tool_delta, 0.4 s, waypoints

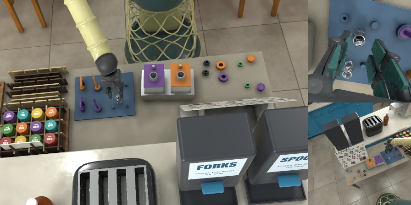R -246 1392 768, 1 100 -1, -100 1 0, 36. Camera 2289, -5 89 45, 100 5 0

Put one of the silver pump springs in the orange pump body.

R504497543500500500500
